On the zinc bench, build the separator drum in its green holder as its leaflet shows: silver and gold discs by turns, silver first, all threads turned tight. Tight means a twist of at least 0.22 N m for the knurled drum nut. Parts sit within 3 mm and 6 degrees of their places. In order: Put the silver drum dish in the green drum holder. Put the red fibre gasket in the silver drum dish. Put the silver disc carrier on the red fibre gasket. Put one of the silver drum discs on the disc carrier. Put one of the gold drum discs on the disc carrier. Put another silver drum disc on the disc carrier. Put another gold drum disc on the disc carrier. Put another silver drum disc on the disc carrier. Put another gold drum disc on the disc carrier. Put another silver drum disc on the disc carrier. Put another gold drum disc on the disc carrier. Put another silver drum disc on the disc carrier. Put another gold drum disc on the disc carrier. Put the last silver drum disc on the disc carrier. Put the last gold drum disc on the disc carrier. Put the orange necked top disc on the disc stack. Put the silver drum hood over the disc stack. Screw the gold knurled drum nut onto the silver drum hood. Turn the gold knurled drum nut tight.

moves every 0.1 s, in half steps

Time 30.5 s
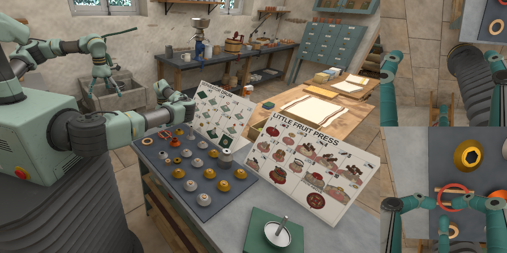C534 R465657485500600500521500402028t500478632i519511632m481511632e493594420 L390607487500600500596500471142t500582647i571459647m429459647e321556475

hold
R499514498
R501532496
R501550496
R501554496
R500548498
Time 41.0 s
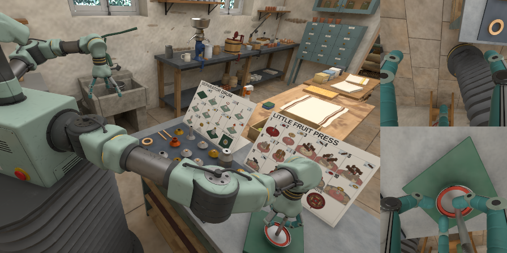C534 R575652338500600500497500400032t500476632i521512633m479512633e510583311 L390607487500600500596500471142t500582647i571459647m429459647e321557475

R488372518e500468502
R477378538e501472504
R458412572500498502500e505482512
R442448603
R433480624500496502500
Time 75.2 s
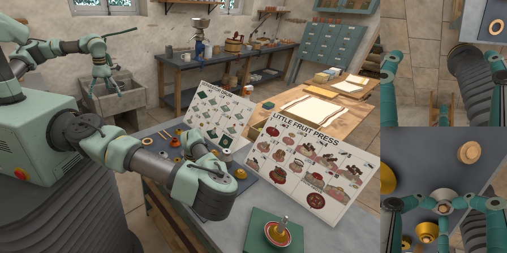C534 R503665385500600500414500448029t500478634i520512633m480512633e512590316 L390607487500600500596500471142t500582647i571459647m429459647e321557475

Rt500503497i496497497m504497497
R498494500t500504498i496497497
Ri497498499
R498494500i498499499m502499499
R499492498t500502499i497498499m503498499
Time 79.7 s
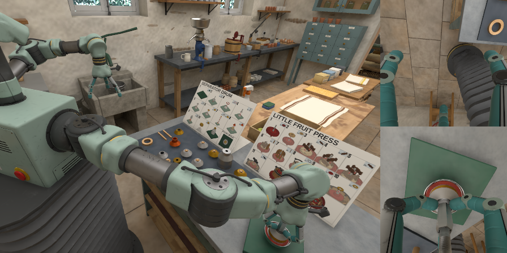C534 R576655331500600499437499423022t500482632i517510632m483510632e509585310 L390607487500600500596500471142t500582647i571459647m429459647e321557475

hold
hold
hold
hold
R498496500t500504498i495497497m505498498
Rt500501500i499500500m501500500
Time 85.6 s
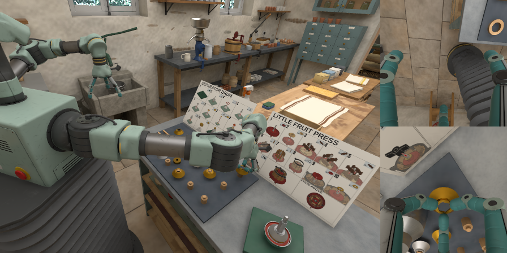C534 R563654401501600500452500412022t500481632i517510632m484510632e520584344 L390607487500600500596500471142t500582647i571459647m429459647e321556475

R516408399500486500500
R521424379500482500500
R523436368500482500500
R522446363500480500500
R523450362500480500500
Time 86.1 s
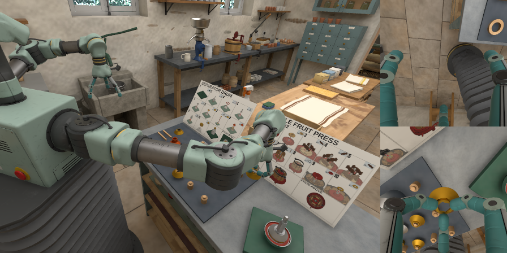C534 R567640379501600501462501408022t500481632i517510632m484510632e517581328 L390607487500600500596500471142t500582647i571459647m429459647e321556475

R523452362500480500500e476496430
R523452360500480500500e476498439
R523454360500480500500
R523456360500480500500
R523462360498482500500
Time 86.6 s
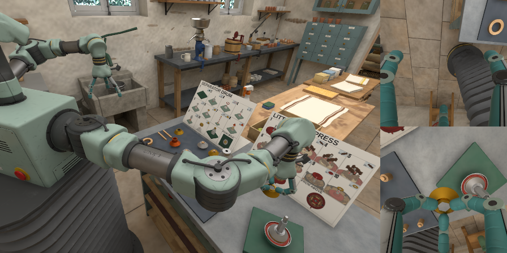C534 R572631352501600501475501403022t500481632i517510632m484510632e511580314 L390607487500600500596500471142t500582647i571459647m429459647e321557475

R522470365498484500500
R518488389t500508495i490494493m510495494
R511504418500492500500e496502489
R505508452
R502506476
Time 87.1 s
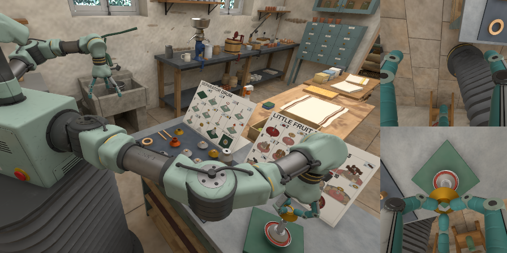C534 R575629332500600501482501402022t500481632i517510632m484510632e508578309 L390607487500600500596500471142t500582647i571459647m429459647e321557475

hold
hold
hold
hold
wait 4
R498522501
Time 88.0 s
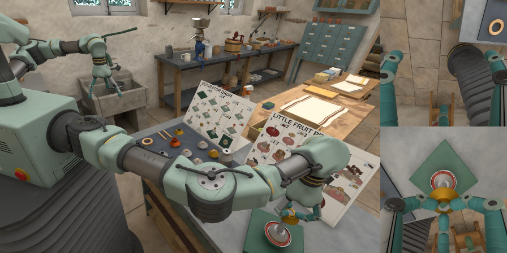C534 R575630331500600501483501402022t500481632i517510632m484510632e508579308 L390607487500600500596500471142t500582647i571459647m429459647e321557475

R497546503500502500500
R497570503
R498582501
R498588500
R496588499e502540507
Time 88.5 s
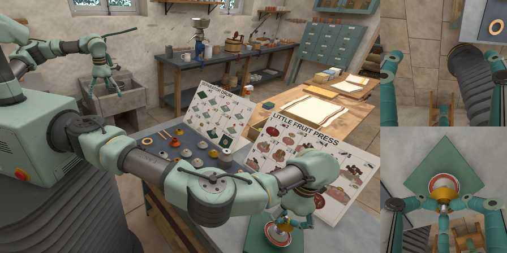C534 R576643331500600501482501402022t500481632i517510632m484510632e508583308 L390607487500600500596500471142t500582647i571459647m429459647e321557475

R496576499
R496560499
R496536499
hold
hold
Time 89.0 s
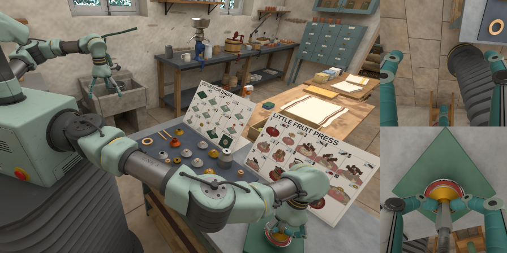C534 R576654331500600501482501402022t500481632i517510632m484510632e508588309 L390607487500600500596500471142t500582647i571459647m429459647e321557475

hold
hold
Rt500506496i492496495m508496496
R498494500t500502499i497498499m503499499
Rt500499500i501500500m499500500
R498488500t500497500i502501500m498501500
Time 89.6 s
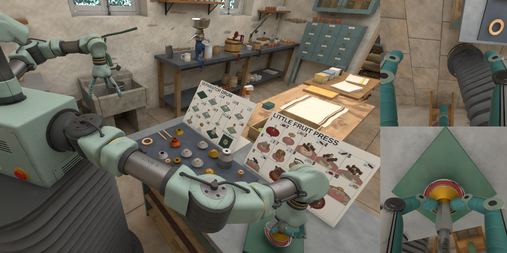C534 R575654331500600501482501402022t500481632i517510632m484510632e508588309 L390607487500600500596500471142t500582647i571459647m429459647e321557475

R499468498t500496500i503502500m497502500
R497442497t500495500i504502500m496502500
R497406497
R493380502500498500500m497501500
R477378527i501500501e502460500
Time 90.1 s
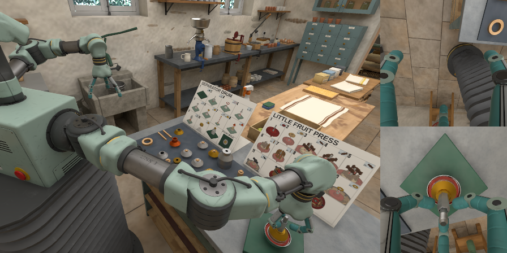C534 R576643331501600501482501402032t500476632i521512632m480512632e508583308 L390607487500600500596500471142t500582647i571459647m429459647e321557475

R456396555i501500501e497472495
R434436587500498500500e498490493
R419476606e498506493
R411508616500498500500e502516500
R407528622500496500500e506522510 Le504502501
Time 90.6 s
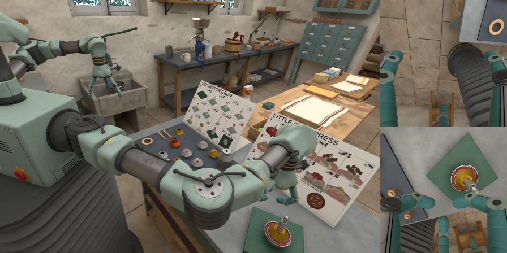C534 R565631347501600501483501401033t500475632i522512633m478512632e507581306 L390607487500600500596500471142t500582647i571459647m429459647e321557475

R405536621e511526521
R405540623
R405542623500498502500
R407542622
R407542622501496502500
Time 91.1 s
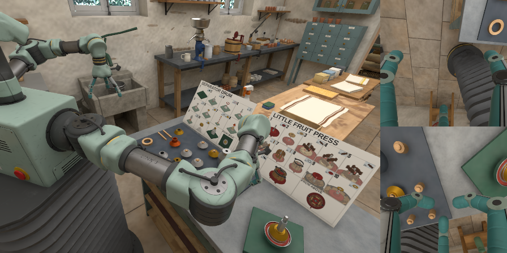C534 R547640371501600500485500401033t500475632i522512633m478512632e510585311 L390607487500600500596500471142t500582647i571459647m429459647e321557475

R407542622
R405542621502496500500
R405542621
R405540621
R405542621
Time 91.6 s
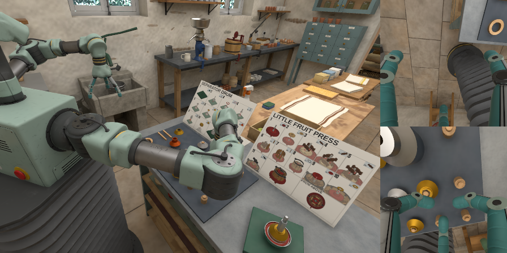C534 R530648396501600500487500401033t500475632i522512633m478512632e516583326 L390607487500600500596500471142t500582647i571459647m429459647e321557475

R408540620502498500500
R411540614
R423534597
R439526576
R460514546
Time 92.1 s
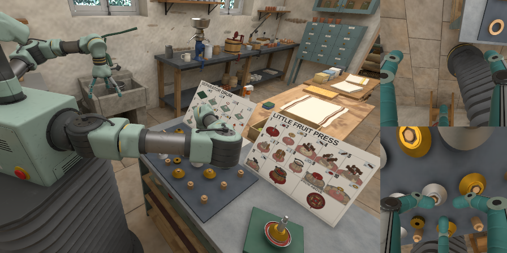C534 R515656417501600500488500401033t500475632i522512633m478512632e521582348 L390607487500600500596500471142t500582647i571459647m429459647e321557475

hold
hold
hold
hold
hold
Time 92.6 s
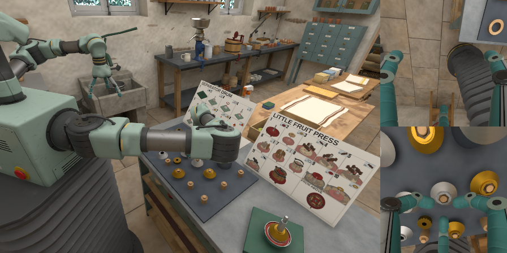C534 R512657420501600501488501401033t500475632i522512633m478512632e521582351 L390607487500600500596500471142t500582647i571459647m429459647e321556475

R498514500
R499532498500500502500
R499542498
R499540498
R499526498
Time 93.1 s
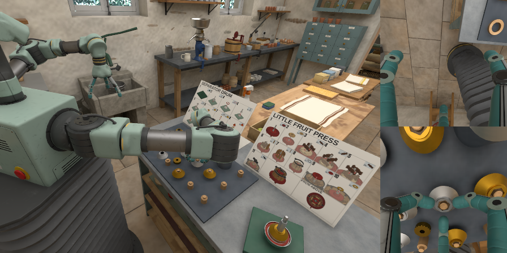C534 R512663420500600500488500401033t500475632i522512633m478512632e521584353 L390607487500600500596500471142t500582647i571459647m429459647e321557475

Re501498515
hold
hold
hold
hold
Rt500504501i496498500m503498501
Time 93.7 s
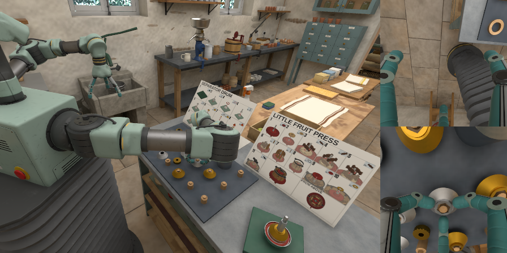C534 R512665420500600500488500401033t500475632i522512633m478512632e521584353 L390607487500600500596500471142t500582647i571459647m429459647e321557475

R498494500t500512501i490494500m510494501
Rt500508500i492496500m508496500
Rt500502497i496497496m504498496
R499498498498500500500i495496494m504497494
R499498498t500500497
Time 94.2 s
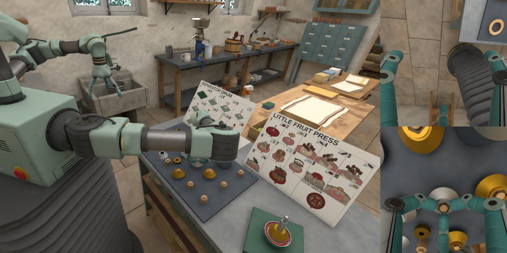C534 R512664420500600500488500401023t500480631i517510631m483510631e521583353 L390607487500600500596500471142t500582647i571459647m429459647e321557475

Rt500503499i496497498m503498499
R497492497t500505499i496498499m504498499
R497490497i495497499m505498499
R497488497t500505498i494497497m506497497
R498472500t500505497i493496496m506496496
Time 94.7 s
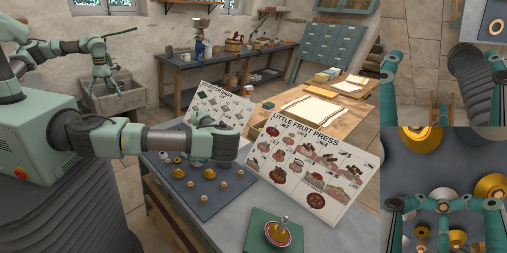C534 R512664420500600500488500401022t500481632i516510632m484510632e521583353 L390607487500600500596500471142t500582647i571459647m429459647e321557475

R501452496500498500500
R510424482500496500500
R523406462500492500500
R542406434500490500500
R558418411500488500500
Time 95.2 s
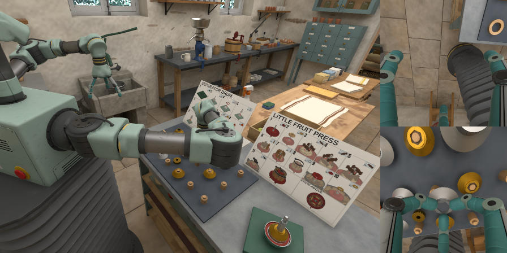C534 R516651416500600500491500400022t500481632i516510632m484510632e521581346 L390607487500600500596500471142t500582647i571459647m429459647e321557475

R570436395500486500500t500506497i492495495m507495496
R576450387500484500500t500507496i491495494m508495495
R579458385500482500500t500508495i490494493m510494494e471524407
R579464383499480498500e472526411
R580466381499480498500e472524421
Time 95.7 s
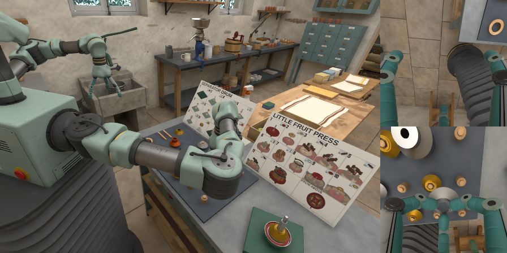C534 R532640392500600501503501400022t500481632i516510632m484510632e516584325 L390607487500600500596500471142t500582647i571459647m429459647e321557475

R580468381498480500500e472516429
R582466380498480500500
R582466380500480500500
R582466380500478498500
R580466381500478498500
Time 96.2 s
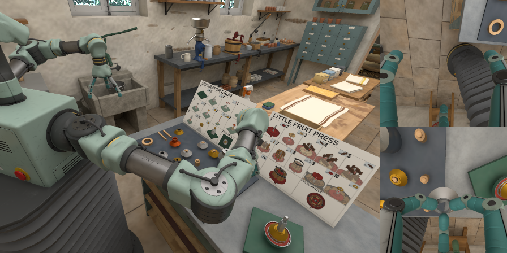C534 R549634369500600501517501401022t500481632i516510632m484510632e510586312 L390607487500600500596500471142t500582647i571459647m429459647e321557475

R580466381499480498500e483486469
R582466382498482500500
R582468382498482500500
R582472380498482500500
R580476381499484498500
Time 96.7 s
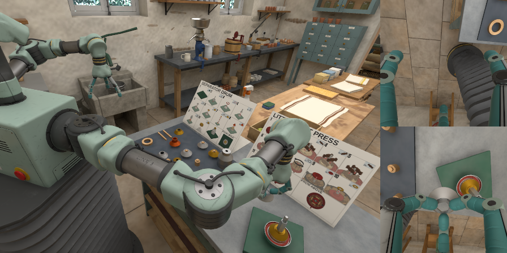C534 R565629346500600500529501404022t500481632i516510632m484510632e507581307 L390607487500600500596500471142t500582647i571459647m429459647e321557475

R576484387499486498500e507484514
R561498408
R545512433500494498500
R524514460
R511508480
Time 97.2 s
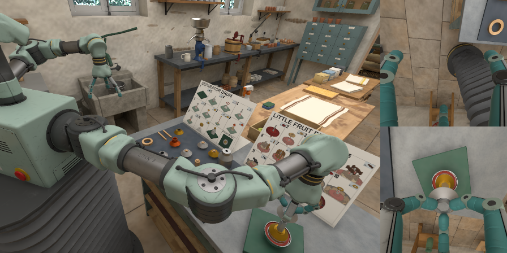C534 R575630331500600501534501406022t500481632i516510632m484510632e508580309 L390607487500600500596500471142t500582647i571459647m429459647e321557475

hold
hold
hold
hold
R498520501
R497544503
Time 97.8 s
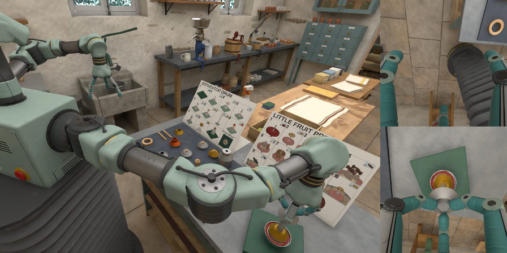C534 R576631331501600500534500406022t500481632i516510632m484510632e508580309 L390607487500600500596500471142t500582647i571459647m429459647e321557475

R497566503500498500500
R498578501
R496584499e503534505
R496586499e504540507
R496574499
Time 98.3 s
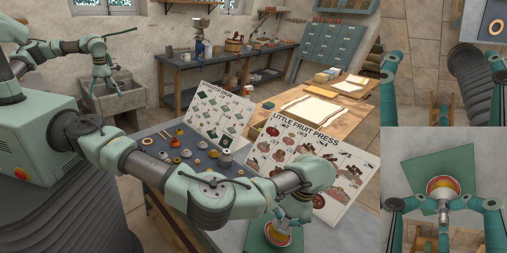C534 R576647331500600500535500406022t500481632i516510632m484510632e508586309 L390607487500600500596500471142t500582647i571459647m429459647e321557475

R496556499
R496532499
R496514499t500507496i492495495m508495495
hold
hold
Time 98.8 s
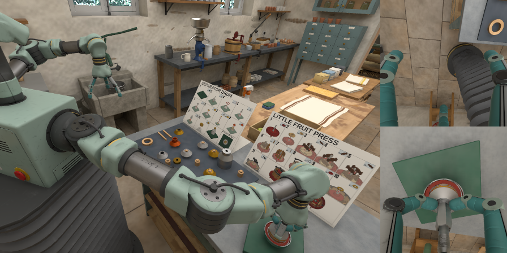C534 R576654331500600500535500406022t500481632i516510632m484510632e508589309 L390607487500600500596500471142t500582647i571459647m429459647e321557475

hold
Rt500505497i494496496m506496496
R498494500t500502499i498499499m502499499
Rt500499500i501500500m499500500
R498488500t500498500i502501500m498501500
R498468500t500496500i504502500m497502500
R497444497t500495500i504503500m496502500
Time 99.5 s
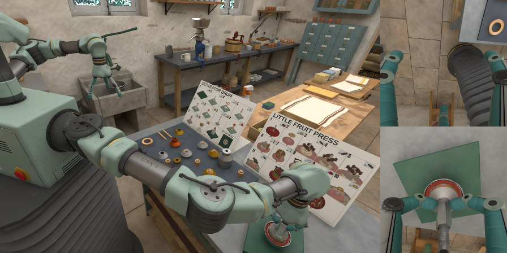C534 R576652331501600500535500406025t500479632i518510632m482511632e508588309 L390607487500600500596500471142t500582647i571459647m429459647e321557475

R497408497i504502500
R491384504
R471398534e499468496
R446434571e496488493 Le506502501
R424478601e496510493
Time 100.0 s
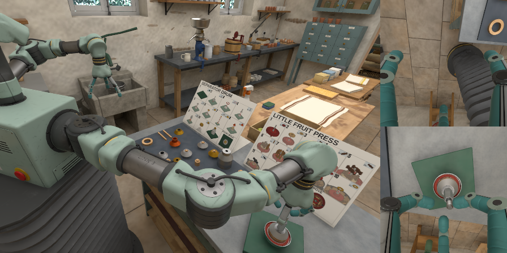C534 R573635335501600501535500406033t500475632i522512632m479512632e507582307 L390607487500600500596500471142t500582647i571459647m429459647e321557475

R415508615e500520500
R410530620500498500500e504522507
R407540622e507524514
R407542622e514522526
R407544622501498502500e518522535
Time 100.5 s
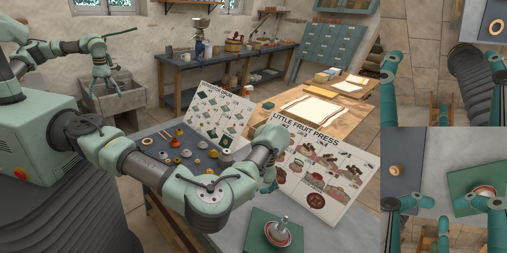C534 R558640356501600500536499407033t500475632i522512632m479512632e507586307 L390607487500600500596500471142t500582647i571459647m429459647e321557475

R407544622m499500500
R410544620
R409544622
R410544620
R410544618502498500500
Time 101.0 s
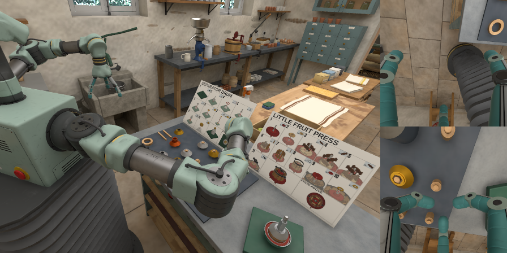C534 R540650383500600499536499407034t500475632i522512632m478512632e513587318 L390607487500600500596500471142t500582647i571459647m429459647e321557475

R413542613
R423534597
R439526574
R460516546
hold
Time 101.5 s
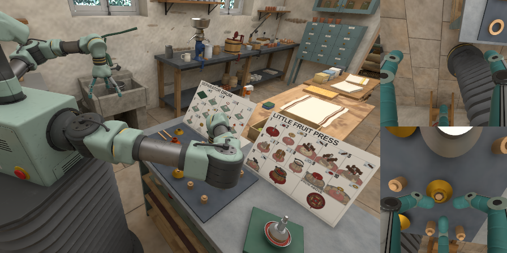C534 R527657401500600500537500407034t500475632i522512632m478512632e518583332 L390607487500600500596500471142t500582647i571459647m429459647e321557475

hold
hold
hold
hold
R500514498
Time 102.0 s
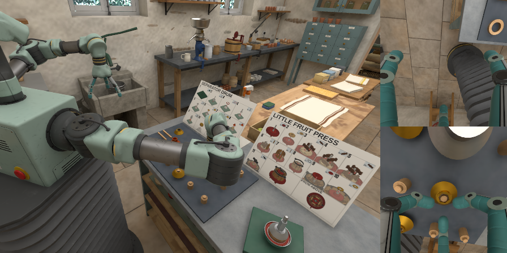C534 R526657403500600500537500407034t500475632i522512632m478512632e518583333 L390607487500600500596500471142t500582647i571459647m429459647e321557475

R500532498500498500500
R500542498
R499538498
R499524498
hold
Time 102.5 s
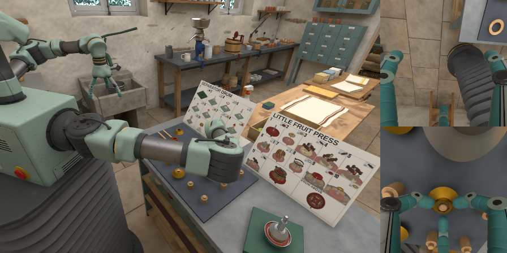C534 R526664402500600500538500407034t500475632i522512632m478512632e519583335 L390607487500600500596500471142t500582647i571459647m429459647e321557475

R498502500
hold
hold
Rt500504500i497498500m503499500
R498494500t500512500i490494500m510495500
hold
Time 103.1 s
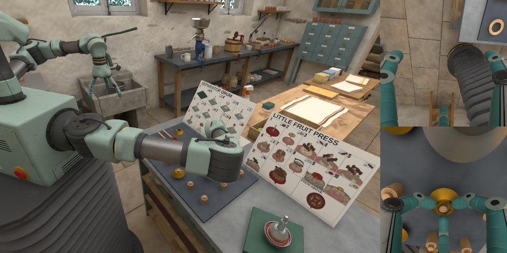C534 R526664403500600500538500407028t500479634i520512634m480512634e519583335 L390607487500600500596500471142t500582647i571459647m429459647e321557475

R497494497t500501498i498499498m502499498
R497498495t500500496i496497495m504497495
R499498496t500499497i497498495
R499494498t500504499i495497498m505497498
Ri495497499m506497499
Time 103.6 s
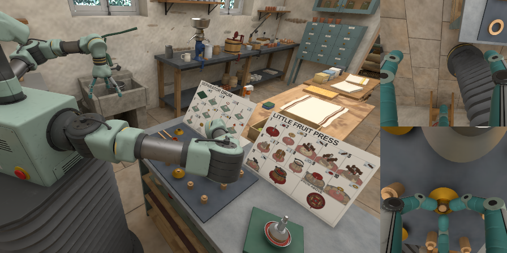C534 R526664402500600500538500407022t500480632i516509631m483510631e519583335 L390607487500600500596500471142t500582647i571459647m429459647e321557475

R496490499t500506498i494497498m506497498
R496488499t500506497i493496496m507496496
R498470500t500507496i492496495m508495495
R501450496i492495495
R510422482500506500500t500508496i491495494m509494494
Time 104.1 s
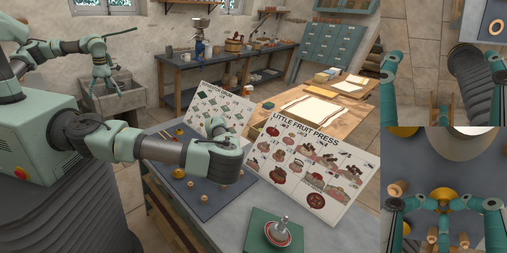C534 R526660402500600500538500407022t500481633i516509632m484510632e519583334 L390607487500600500596500471142t500582647i571459647m429459647e321557475

R523404462500510500500e487510458
R541404434500516500500t500509495i490494493m511494493e481520440
R556414411500520500500
R568430395500524500500
R576442387498528500500
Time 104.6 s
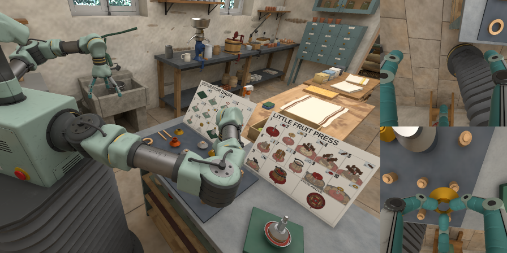C534 R536643388500600501527501404022t500481633i516510632m484510632e515587322 L390607487500600500596500471142t500582647i571459647m429459647e321557475

R579452383498530500500
R580456381498530500500e475508449
R580458381498530500500e478502456
R578458379498530500500e480498462
R580458379498530500500e483490469
